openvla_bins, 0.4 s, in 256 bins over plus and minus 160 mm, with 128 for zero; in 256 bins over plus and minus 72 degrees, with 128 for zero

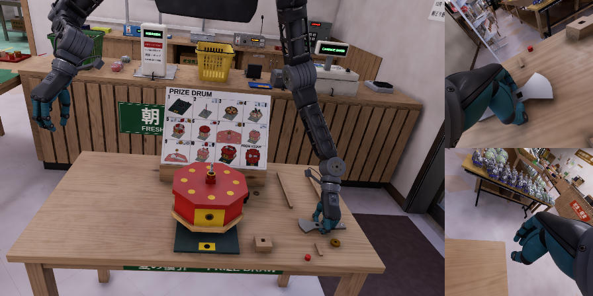R -450 -66 820, -10 88 47, -44 38 -81, 22, tips 15 29 124, 24 66 126, 7 65 125, -10 41 66. L 340 286 1073, -24 86 45, -10 -48 87, 16, tips 17 -24 106, 17 -67 107, 6 -43 72, -10 -41 63. Base. Camera 1516, 10 -88 -47

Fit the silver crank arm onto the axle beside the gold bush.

128 128 128 128 128 128 58 128 128 128 128 128 128 128 128 128 128 128 128 128 125 126 128 128 128 2 128 126 127 128 130 127 128 128 125 128 128 125 128 128 128
